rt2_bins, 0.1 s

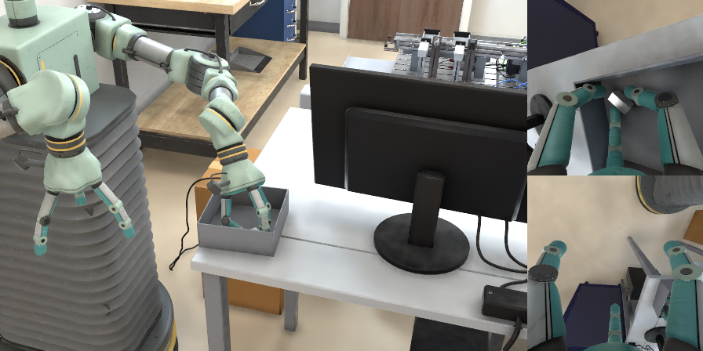R 399 -422 988, 0 1 -100, 42 91 1, 142, tips 0 -82 147, 71 41 147, -71 41 147. L 631 -188 853, 42 -37 -83, -88 -38 -28, 31, tips 0 24 146, 20 -12 146, -21 -12 146. Camera 962 -1150 1622, -26 81 -53, 95 31 -1

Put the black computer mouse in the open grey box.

0 128 128 128 128 128 128 0 128 128 128 128 128 128 128 128 128 126 129 135 128 128 128 199 128 128 128 128 128 128 128 128 128
